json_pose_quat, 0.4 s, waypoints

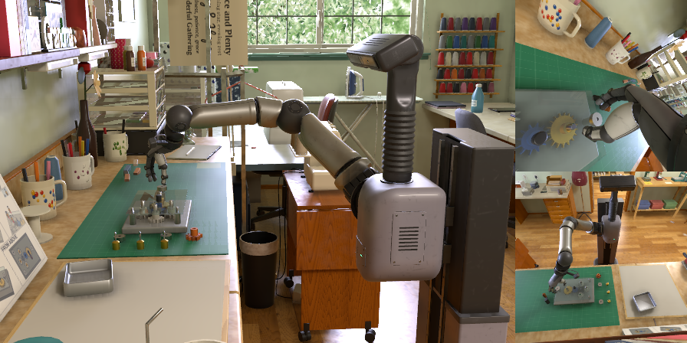R 601 -367 96, 0 0 -100, 62 -79 0, 43, tips 13 11 104, 20 67 105, 5 67 105, -8 34 55. Base. Camera 428 1219 496, -6 -97 -23, -100 6 0
{"arm": {"position": [0.601, -0.367, 0.096], "rotation": [0.002, -0.945, -0.328, 0.000], "gripper": 0.043, "thumb": [0.013, 0.011, 0.104], "index": [0.020, 0.067, 0.105], "middle": [0.005, 0.067, 0.105], "ring": [-0.008, 0.034, 0.055]}, "base": [0.000, 0.000, 0.000]}

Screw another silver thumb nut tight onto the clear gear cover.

{"arm": {"position": [0.654, -0.207, 0.098], "rotation": [0.000, -0.827, -0.563, 0.003], "gripper": 0.042, "thumb": [0.012, 0.012, 0.104], "middle": [0.005, 0.066, 0.105]}}
